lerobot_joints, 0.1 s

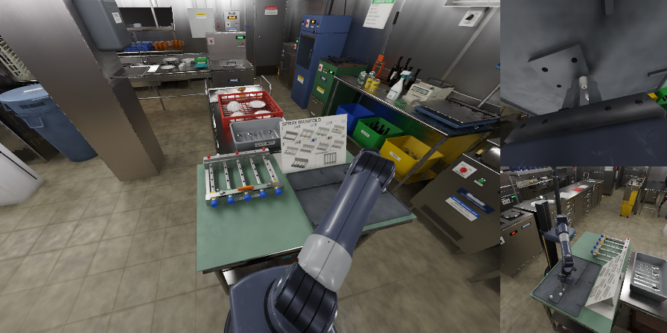R joints 52 72 38 -15 55 -134, 459 -583 32, 0 -34 -94, 100 -1 0, 17. Torso joints 591. Base. Camera 22 133 722, 70 -16 -69, -22 -98 0
{"j1.pos": 51.7, "j2.pos": 72.4, "j3.pos": 37.5, "j4.pos": -15.1, "j5.pos": 55.1, "j6.pos": -134.3, "grip.pos": 15, "t1.pos": 591.5, "forward.pos": 0.0, "left.pos": 0.0, "turn_left.pos": 0.0}

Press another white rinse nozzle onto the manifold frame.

{"j1.pos": 51.7, "j2.pos": 70.8, "j3.pos": 37.6, "j4.pos": -14.8, "j5.pos": 56.6, "j6.pos": -134.7, "grip.pos": 0, "t1.pos": 591.5, "forward.pos": 0.0, "left.pos": 0.1, "turn_left.pos": 0.0}
